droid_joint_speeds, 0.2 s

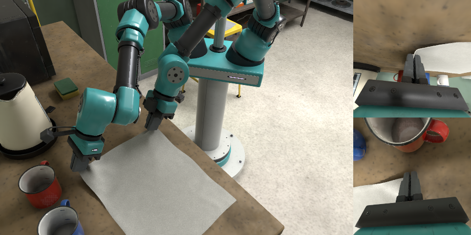R joints -6 65 51 -49 51 -114, 910 -254 50, 40 -27 -88, -59 -80 -2, 2. L joints -29 52 95 -47 18 32, 709 -108 52, 40 -27 -87, 59 81 2, 2. Camera 1313 131 679, -71 -19 -68, -26 97 0

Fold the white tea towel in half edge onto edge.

[0.05, -0.48, 0.66, -0.24, -0.35, 0.31, 1.00, -0.22, -0.17, -0.02, 0.30, 0.18, -0.11, 1.00]
